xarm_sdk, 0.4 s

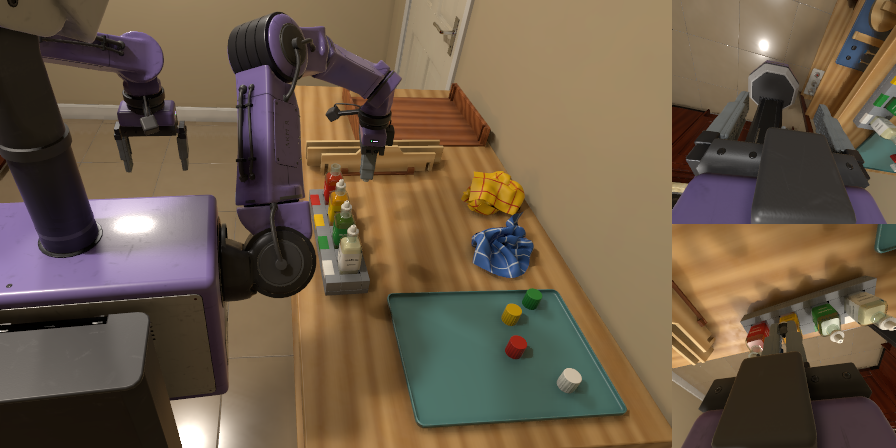R 458 -482 185, -1 -1 -100, -99 16 1, 11. L 421 -41 249, 0 0 -100, 0 -100 0, 94. Base. Camera -415 -202 801, 74 -19 -65, -18 -98 8
right.set_servo_cartesian([457.6, -482.2, 184.7, 179.4, -0.4, -99.0])
right.set_gripper_position(102)
left.set_servo_cartesian([421.5, -40.8, 249.2, -180.0, -0.1, 0.0])
left.set_gripper_position(850)
base.move(0.0, 0.0, 0.0)

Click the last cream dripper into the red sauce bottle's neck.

right.set_servo_cartesian([534.4, -432.2, 185.5, 179.7, 0.1, -88.8])
right.set_gripper_position(2)
left.set_servo_cartesian([421.5, -41.1, 249.2, -180.0, 0.0, 0.0])
